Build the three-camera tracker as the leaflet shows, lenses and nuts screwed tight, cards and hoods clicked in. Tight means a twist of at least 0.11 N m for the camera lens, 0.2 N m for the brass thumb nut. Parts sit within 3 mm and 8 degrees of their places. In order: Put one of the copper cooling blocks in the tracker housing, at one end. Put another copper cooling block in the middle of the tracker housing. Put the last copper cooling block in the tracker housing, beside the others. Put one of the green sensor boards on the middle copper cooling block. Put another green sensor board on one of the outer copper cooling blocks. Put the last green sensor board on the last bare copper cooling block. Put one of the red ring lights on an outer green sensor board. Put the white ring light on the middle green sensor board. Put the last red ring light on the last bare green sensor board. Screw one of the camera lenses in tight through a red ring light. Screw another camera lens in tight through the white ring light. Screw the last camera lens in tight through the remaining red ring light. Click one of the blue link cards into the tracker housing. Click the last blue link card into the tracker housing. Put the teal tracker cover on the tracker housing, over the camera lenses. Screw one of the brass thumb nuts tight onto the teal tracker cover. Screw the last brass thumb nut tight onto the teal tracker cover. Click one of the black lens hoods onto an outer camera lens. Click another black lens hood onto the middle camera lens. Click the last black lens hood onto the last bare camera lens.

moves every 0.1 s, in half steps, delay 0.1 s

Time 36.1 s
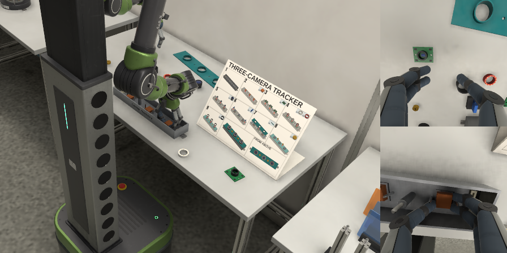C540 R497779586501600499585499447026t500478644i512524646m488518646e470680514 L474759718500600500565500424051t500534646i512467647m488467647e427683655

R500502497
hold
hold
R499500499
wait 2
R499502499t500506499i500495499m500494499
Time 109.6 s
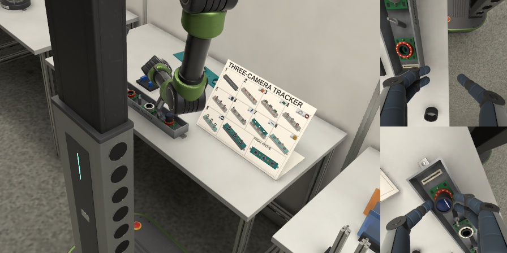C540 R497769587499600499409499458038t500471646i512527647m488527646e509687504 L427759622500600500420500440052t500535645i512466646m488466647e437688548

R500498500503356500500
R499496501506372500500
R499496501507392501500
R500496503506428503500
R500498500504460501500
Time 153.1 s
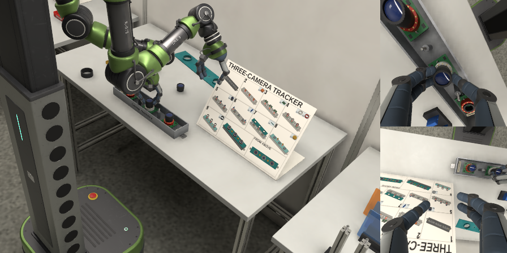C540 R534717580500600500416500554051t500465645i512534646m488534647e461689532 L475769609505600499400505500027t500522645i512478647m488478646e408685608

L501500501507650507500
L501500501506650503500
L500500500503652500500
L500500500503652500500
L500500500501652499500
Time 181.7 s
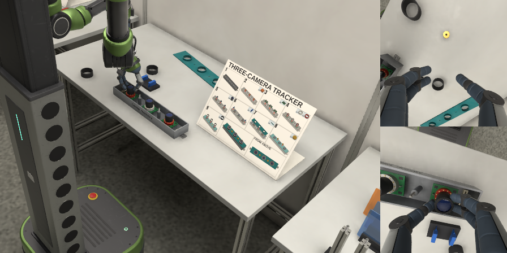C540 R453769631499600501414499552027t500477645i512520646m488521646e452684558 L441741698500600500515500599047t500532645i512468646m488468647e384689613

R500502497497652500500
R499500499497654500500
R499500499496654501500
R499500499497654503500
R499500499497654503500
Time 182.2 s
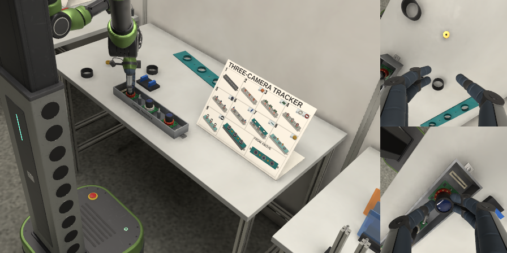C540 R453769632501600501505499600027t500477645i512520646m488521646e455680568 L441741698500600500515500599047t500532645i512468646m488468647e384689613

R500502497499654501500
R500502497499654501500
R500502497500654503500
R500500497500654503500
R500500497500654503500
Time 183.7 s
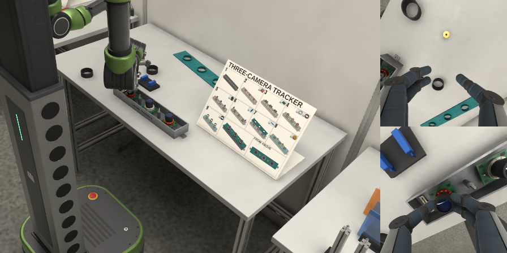C540 R454769632500600499533499406027t500477645i512520646m488521646e457689533 L441741698500600500515500599047t500532645i512468646m488468647e384689613

hold
hold
R497500497t500505499i500497499m500497499
R497500497501498501500t500501500i500499500m500499500
R497500497501494501500t500499500i500501500m500501500
R499500499500486500500t500497500i500502500m500502500
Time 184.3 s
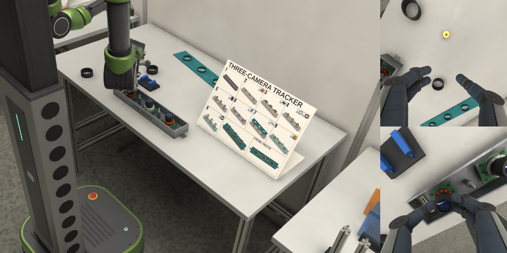C540 R454769632500600499531499405028t500477645i512521646m488522646e457689532 L441741698500600500515500599047t500532645i512468646m488468647e384689613

R499500499500462500500t500497500i500503500m500503500
R499500499500432500500
R499498499500398500500i500503500m500503500
R499496499501374501500t500499500i500503500
R497496500501358501500
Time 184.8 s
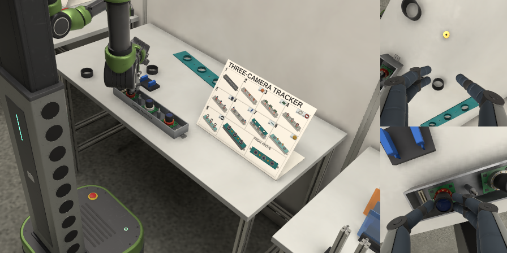C540 R453769631500600499560499420035t500473645i512524646m488525646e457689535 L441741698500600500515500599047t500532645i512468646m488468647e384689613

R497496500503352503500t500499500
R497496500500350503500m500501500
R499498499500350503500
R500498497499348501500
R499496496499348501500
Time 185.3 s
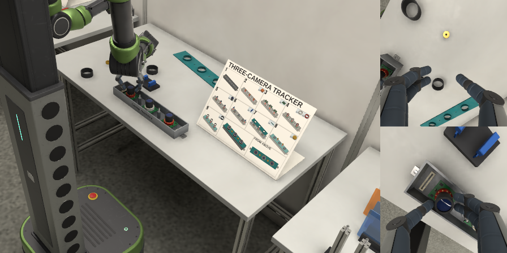C540 R453769632501600501599499511038t500472645i512527646m488527646e460686551 L441741698500600500515500599047t500532645i512468646m488468647e384689613

R499496496497350500500t500499500
R500496494496350499500
R501498496497350497500
R501498496497350497500
R501498496499350499500
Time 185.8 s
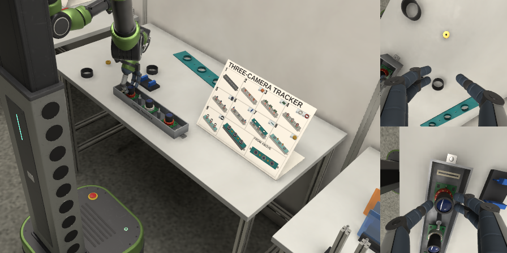C540 R453769632500600501538499593039t500471645i512527646m488527646e458681567 L441741698500600500515500599047t500532645i512468646m488468647e384689613

R500496497499348499500
R501496496499348499500
R501498496500348497500
R503498497500350497500
R501498499501350496500
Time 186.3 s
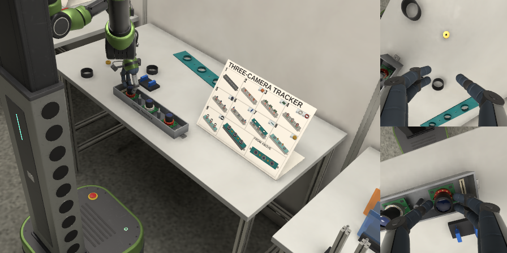C540 R453769632498600501437498577039t500471645i512527646m488527646e453682565 L440741698500600500515500599047t500532645i512468646m488468647e384689613

R501498499501350496500
R501498499503348497500
R501498499501348499500
R501498499501348499500
R500498497504352499500
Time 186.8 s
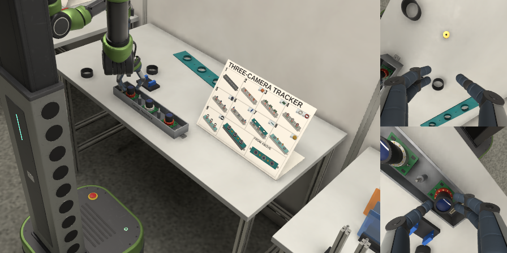C540 R453769632499600499402498481039t500471645i512527646m488527646e453687548 L441741698500600500515500599047t500533645i512468646m488468647e384689613

R499498499506356500500
R500498500506372500500
R499496501506392500500
R500496503506426500500
hold
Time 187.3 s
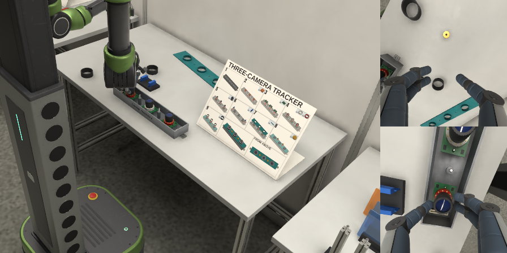C540 R453769631500600498460498408039t500471645i512527646m488527646e456689534 L441741698500600500515500599047t500532645i512468646m488468647e384689613

hold
R499500499501496501500
hold
hold
R500498497t500504500i500496500m500496500
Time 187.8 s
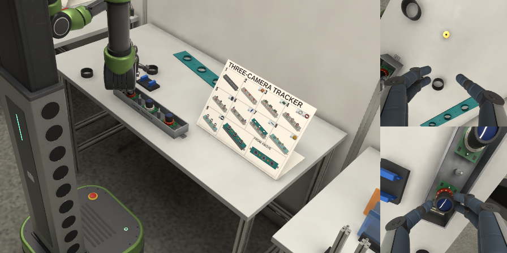C540 R453769632500600500477500403039t500471645i512527646m488527646e457689532 L441741698500600500515500599047t500533645i512468646m488468647e384689613

R500498497500502500500
R500498497500504500500t500504500m500496500
R499500499500506500500t500504500i500496500m500496500
R499500499500510500500t500504500m500496500
R500500497500520500500t500499500i500501500m500496500
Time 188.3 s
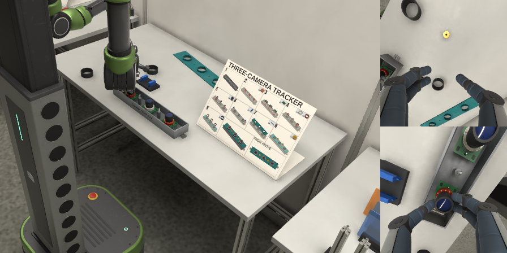C540 R453769632500600500474500403030t500476645i512523646m488523646e457689532 L441741698500600500515500599047t500532645i512468646m488468647e384689613

R500500497500542500500t500501500i500499500m500499500
R500500497500570500500t500506498i500496499m500497499
R501500499500602500500t500508498i500495499m500497499
R501500499500626500500t500505499i500498500m500498500
R501500499501642499500t500505499i500497499m500497499
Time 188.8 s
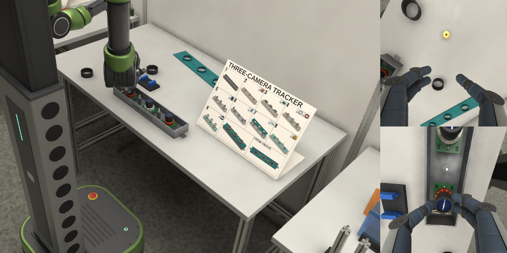C540 R453769632499600499443499418029t500476645i512522646m488522646e456689535 L441741698500600500515500599047t500532645i512468646m488468647e384689613

R501500499500648497500t500506499i500496499
R500500497500650497500t500507498m500495498
R500498497499650499500t500508498i500495499
R500498497499650499500t500509497i500494498m500494498
R500498497497650500500
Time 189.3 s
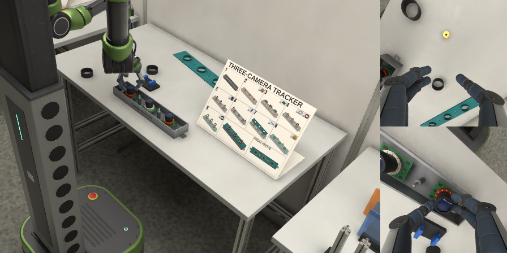C540 R454769631499600501402499518028t500477645i512522646m488521646e452686552 L441741698500600500515500599047t500532645i512468646m488468647e384689613

R499498496497648500500
R499498496497648500500
R497498497497650500500
R499498499497650500500
R500498497499650501500
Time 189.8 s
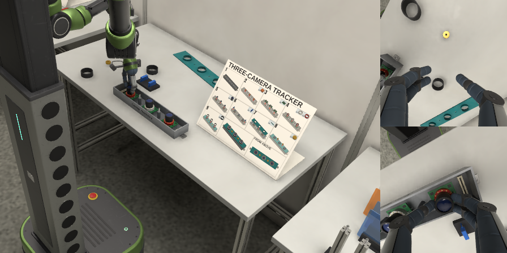C540 R453769631500600501458499591028t500477645i512522646m488522646e453681567 L441741698500600500515500599047t500532645i512468646m488468647e384689613

R500498497499648501500
R500500497499648501500
R500498497500650503500
R499498499500650503500
R499500496500650503500
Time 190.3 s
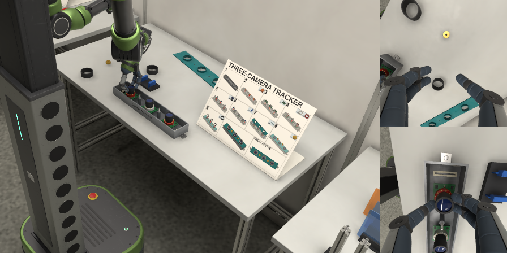C540 R453769632501600501567499574028t500477645i512522646m488522646e459682565 L441741698500600500515500599047t500532645i512468646m488468647e384689613

R497500497500650503500
R499500496500650503500
R499498499501650501500
R499498499501648501500
R499498499501646501500
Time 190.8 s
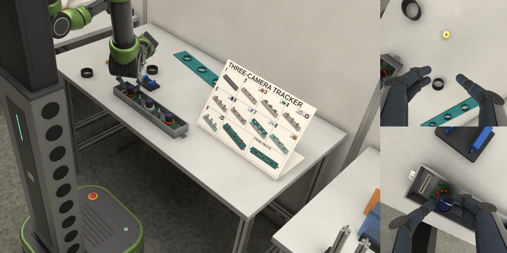C540 R453769632501600499597499476028t500477645i512522646m488522646e459687548 L441741698500600500515500599047t500532645i512468646m488468647e384689613

R500498497503642500500
R499498499503628500500
R499498499504608499500
R500498500504572499500
R500498500504538499500
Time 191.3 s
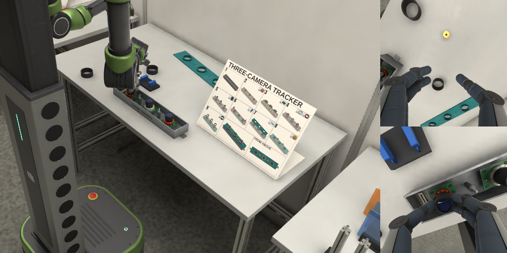C540 R453769632500600499540499408028t500477645i512522646m488522646e457689534 L441741698500600500515500599047t500532645i512468646m488468647e384689613

Rt500506499m500495499
Rt500505499i500495499m500496499
hold
R499500499500500500500i500496499
Rt500503499i500497499m500498499
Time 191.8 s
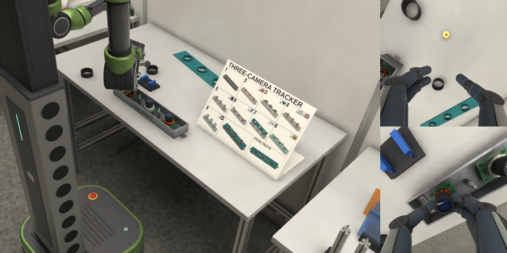C540 R453769632500600500530500405028t500477645i512522646m488522646e457689532 L441741698500600500515500599047t500532645i512468646m488468647e384689613

R499498499500498500500t500501500i500499500m500499500
R499498499500496500500t500499500i500501500m500501500
R499498499500492500500t500497500i500503500m500503500
R500498497500478500500t500497500i500503500m500503500
R500498497500450500500
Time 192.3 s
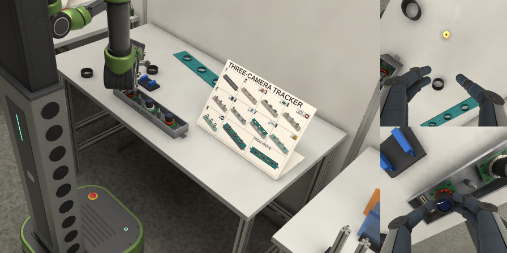C540 R453769632500600500533500406033t500475645i512525646m488524646e457689532 L441741698500600500515500599047t500532645i512468646m488468647e384689613

R500498497500418500500t500498500m500502500
R499498499500386500500i500501500
R499498499501366501500i500501500
R497498500501354501500t500499500m500501500
R497498500500350503500i500501500
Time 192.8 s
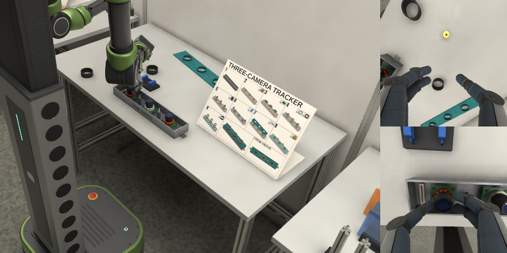C540 R453769631501600499585498448037t500472645i512526646m488526646e458688539 L441741698500600500515500599047t500532645i512468646m488468647e384689613

R497496497500350503500
R497496497497350503500
R499496496497350503500
R500498497497350500500
R500498494497348500500
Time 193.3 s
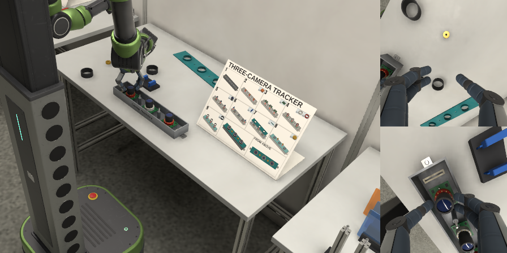C540 R453769632500600501587499550038t500472645i512527646m488527646e460685557 L441741698500600500515500599047t500532645i512468646m488468647e384689613

R500498494497348500500
R500496494496348499500
R501496496497350497500
R501498496499350496500
R503498497500350497500
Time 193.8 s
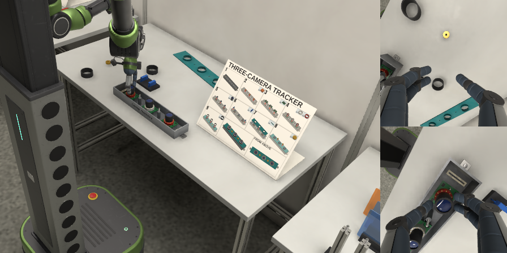C540 R453769632499600501498499600038t500472645i512527646m488527646e456680568 L441741698500600500515500599047t500532645i512468646m488468647e384689613

R503498497500350497500
R503498497500348497500
R500498497500348497500
R500498497500348497500
R501498499500348497500
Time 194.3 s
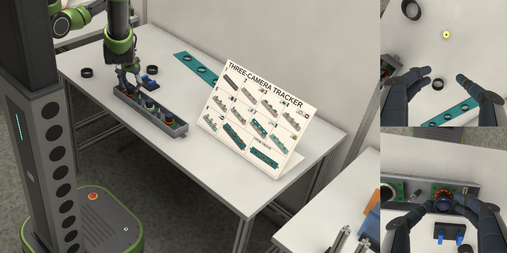C540 R453769632498600500411498546038t500472645i512527646m488527646e452683561 L441741698500600500515500599047t500532645i512468646m488468647e384689613

R501498499503350497500
R501498499503350497500
R501498499504358499500
R501496499504374499500
R500496500504406499500
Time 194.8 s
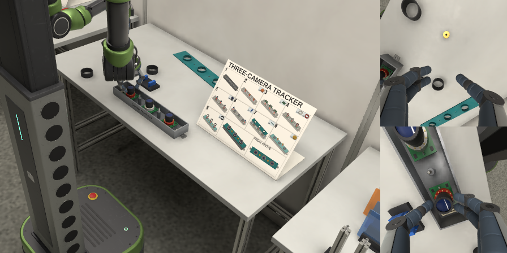C540 R454769632499600498416499446038t500472645i512527646m488527646e454688543 L441741698500600500515500599047t500532645i512468646m488468647e384689613

R500498500504444499500
hold
R499500499
R499498499501498501500
hold
